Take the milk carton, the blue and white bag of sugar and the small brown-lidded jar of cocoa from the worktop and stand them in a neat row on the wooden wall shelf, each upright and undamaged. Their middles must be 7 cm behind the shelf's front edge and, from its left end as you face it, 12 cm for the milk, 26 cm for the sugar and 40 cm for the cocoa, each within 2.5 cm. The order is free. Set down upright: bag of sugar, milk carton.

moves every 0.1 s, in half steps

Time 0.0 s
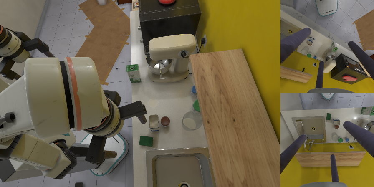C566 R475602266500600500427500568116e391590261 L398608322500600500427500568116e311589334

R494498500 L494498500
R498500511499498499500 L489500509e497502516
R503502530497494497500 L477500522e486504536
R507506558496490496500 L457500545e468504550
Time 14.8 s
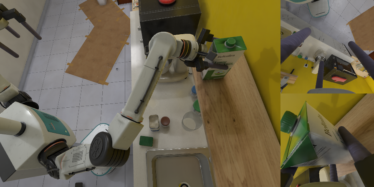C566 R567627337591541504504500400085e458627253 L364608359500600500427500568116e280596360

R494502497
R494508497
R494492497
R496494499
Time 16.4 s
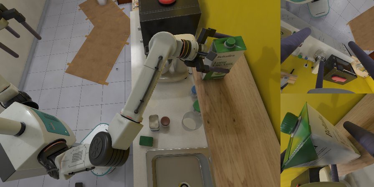C566 R566626337591541504504500400116e458627253 L364608360500600500427500568116e280596360

hold
hold
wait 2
R500500497
hold
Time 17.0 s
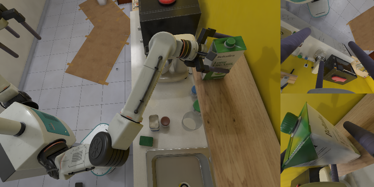C566 R567626336591541504504500400116e458627253 L364608359500600500427500568116e280596360

hold
hold
hold
R476494497
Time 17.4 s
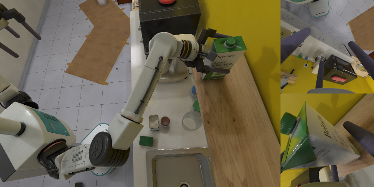C566 R567627336591541504504500400116e458627253 L364608359500600500427500568116e280596360

R455492497
R435490495
R422492494500498500500
R413496497501494501500
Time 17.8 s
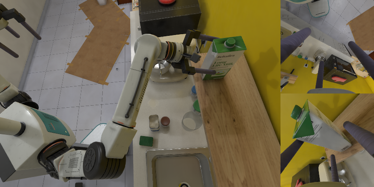C566 R554625336591540505505500400116e456623245 L364608359500600500427500568116e280596360

R412508499500488503500
R422530500500478503500
R435550498500468503500
R450564493500462506500e520548410
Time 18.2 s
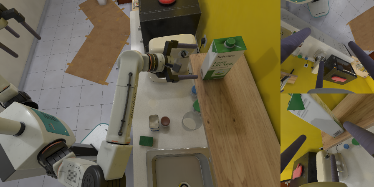C566 R537631336589541520521501402116e457625229 L364608360500600500427500568116e280596360

R461574486500460506500e522562410
R462578482503460506500
R463580475505462507500
R466582469505464507500
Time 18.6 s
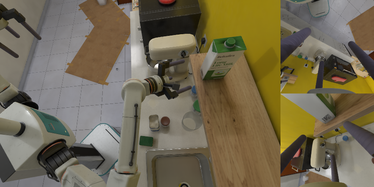C566 R529649332578544545548504412116e461641209 L364608359500600500427500568116e280596360

R467584465505468507500
R467584459503472508500
R467584456505474510500
R467582454505476510500
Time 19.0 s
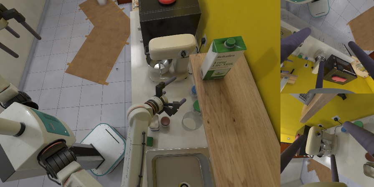C566 R523667323564546562566510425116e460663191 L364608359500600500427500568116e280596360

R465580449505478510500
R465578447505480510500
R466578445503482511500
R465578444503482511500
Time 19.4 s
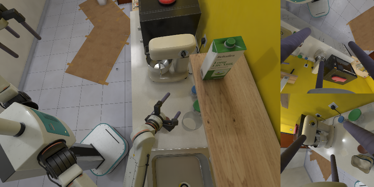C566 R515687309549548573576518438116e451687178 L364608359500600500427500568116e280596360

R462578441503482511500
R459582438502480513500
R456588436502480515500
R456590436502478515500
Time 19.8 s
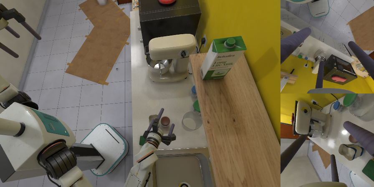C566 R506706296533550581582528450116e436709170 L364608359500600500427500568116e280596360

R457592437501476514500
R460594440499474516500
R460590443499474516500
R462584449498474514500
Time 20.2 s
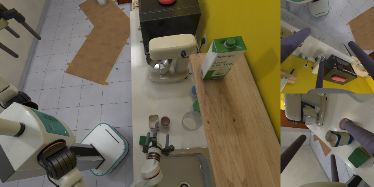C566 R498727283512551585587537466116e421720166 L364608359500600500427500568116e280596360

R467572462496476513500
R475558472498478511500
R482542481498482509500
R485526489497486506500
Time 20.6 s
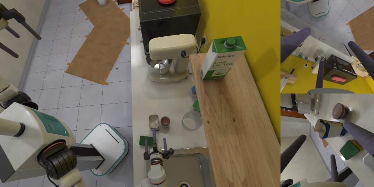C566 R493738277496552585588542478116e418720165 L364608359500600500427500568116e281596360

R491510495
hold
hold
hold
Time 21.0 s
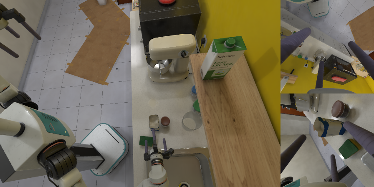C566 R492739277493553585588543480116e419719165 L364608359500600500427500568116e280596360

R497498500
hold
R499498501
R499498501
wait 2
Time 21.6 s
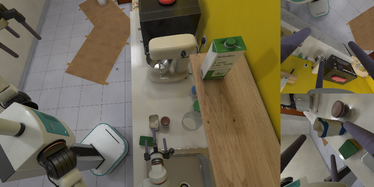C566 R493740277493553585588543480116e419719165 L364608359500600500427500568116e280596360

R502500513500498500500
R507504528500496500500
R506512541500494500500
R500518551
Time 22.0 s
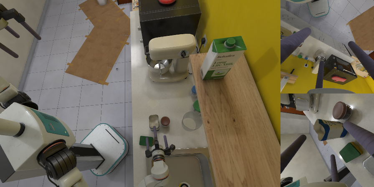C566 R494741283490553584588544483116e425718167 L364608359500600500427500568116e280596360

R496520555
R492520557500500497500
R490516559
R490510559
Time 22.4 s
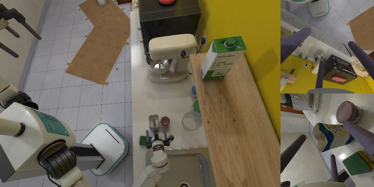C566 R494746294490553584589543484116e432717171 L364608359500600500427500568116e280596360

R493506553
R492502544
R493500531
R494500522
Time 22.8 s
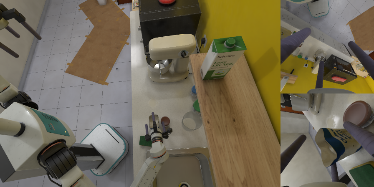C566 R492748305490553584589543484116e438715175 L364608360500600500427500568116e280596360

R496500510
hold
hold
R496498499500500500460
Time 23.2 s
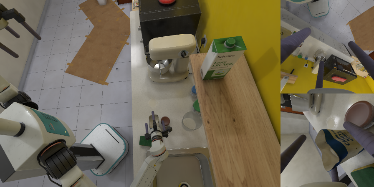C566 R492748307490553584589543483116e438715175 L364608359500600500427500568116e280596360

R497498500500500500460
R497498500500500500460
R497496500500500500464
hold
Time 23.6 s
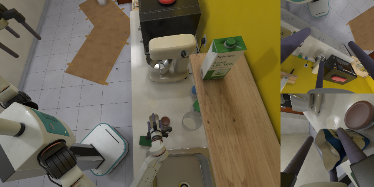C566 R492748307490553584589543483076e438715175 L364608359500600500427500568116e280596360

hold
hold
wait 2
R496482499
R496464499
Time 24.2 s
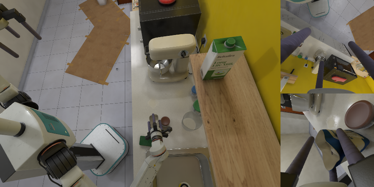C566 R492747307490553584589543483072e438715175 L364608359500600500427500568116e280596360

R496434499
R496414496
R496408496
R496416499
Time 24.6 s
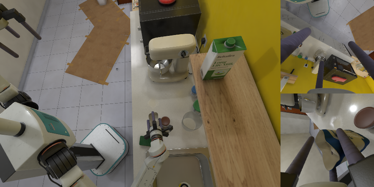C566 R492731306490554584589543483072e440711174 L364608359500600500427500568116e280596360

R497436500
R499454499
R499474499
hold
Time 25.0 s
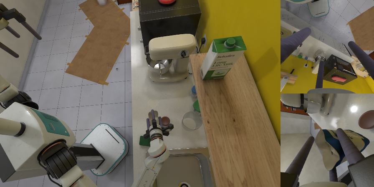C566 R493724306490553584589543483072e442708175 L364608359500600500427500568116e280596360

hold
hold
hold
R494492497
hold
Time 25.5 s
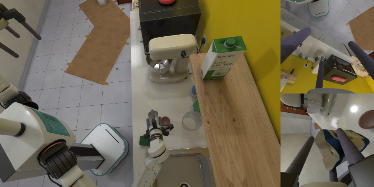C566 R492724306490553584589543483072e441709175 L364608359500600500427500568116e280596360

R494492497
hold
R496492499
hold
R496484499
R499470499
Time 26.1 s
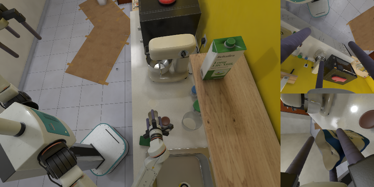C566 R492722306490553584589543483072e441708175 L364608359500600500427500568116e280596360

R503450500500504500500
R511428499501510499500
R520412502501518499500e516464501
R527400503501524499500e518452500
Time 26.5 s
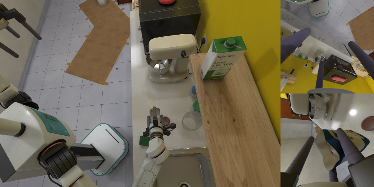C566 R496707307498553585586543475072e444704175 L364608359500600500427500568116e280596360

R530396503500528500500
R534394501501532499500
R537394498501534499500
R538392494501534499500
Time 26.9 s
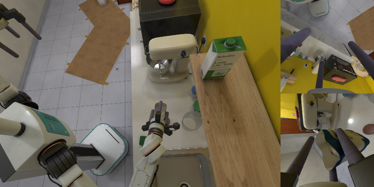C566 R505685307519554582578543454072e448694176 L364608359500600500427500568116e280596360

R536392493501536499500
R534390493501536499500
R531390493501536499500
R531390493501536499500
